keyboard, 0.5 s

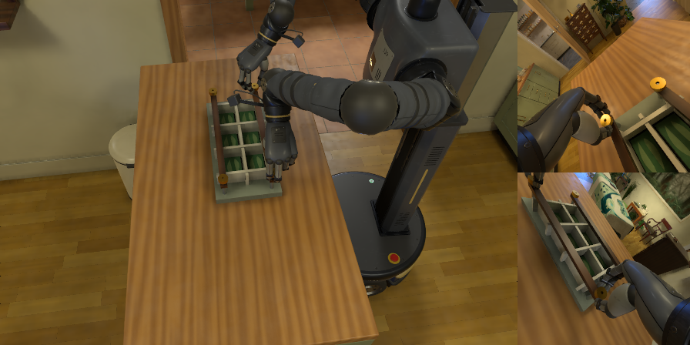R -15 839 981, -1 100 1, -80 0 -61, 18, tips 14 28 124, 24 62 126, 6 61 126, -10 43 56, -22 41 51. L 33 837 653, -1 100 0, -8 0 100, 18, tips 13 -30 124, 23 -63 125, 6 -63 125, -10 -43 56, -22 -42 51. Base. Camera 930, 0 79 61, 100 0 0

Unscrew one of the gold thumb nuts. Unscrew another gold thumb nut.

R> a1 r1 w1 e38 z9 thumb -1 -15 3 index 0 13 2 middle 0 13 4 L> e38 z10 thumb -4 18 3 index 1 -9 1 middle -1 -8 1
